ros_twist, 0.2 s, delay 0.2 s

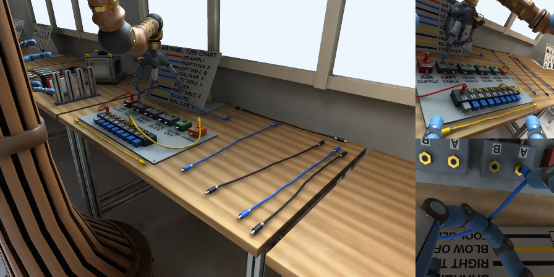R 544 133 114, -4 3 -100, 60 80 0, 0, tips 0 -9 165, 80 0 179, 0 8 166, -116 0 177. L 123 298 244, 84 -55 2, -19 -26 95, 195, tips 0 110 179, 110 0 179, 0 -109 179, -109 0 179. Camera -220 -1006 505, 63 64 -44, 72 -70 0

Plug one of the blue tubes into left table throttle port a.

right_twist: {linear: {x: 0.000, y: 0.001, z: 0.005}, angular: {x: 0.00, y: 0.00, z: 0.00}}
right_gripper: {position: 0.000}
right_thumb: {thumb_x: 0.000, thumb_y: 0.000, thumb_z: 0.000}
right_index: {index_x: 0.000, index_y: 0.000, index_z: 0.000}
right_middle: {middle_x: 0.000, middle_y: 0.000, middle_z: 0.000}
right_ring: {ring_x: 0.000, ring_y: 0.000, ring_z: 0.000}
left_twist: {linear: {x: 0.000, y: 0.000, z: 0.000}, angular: {x: 0.00, y: 0.00, z: 0.00}}
left_gripper: {position: 0.195}
left_thumb: {thumb_x: 0.000, thumb_y: 0.000, thumb_z: 0.000}
left_index: {index_x: 0.000, index_y: 0.000, index_z: 0.000}
left_middle: {middle_x: 0.000, middle_y: 0.000, middle_z: 0.000}
left_ring: {ring_x: 0.000, ring_y: 0.000, ring_z: 0.000}
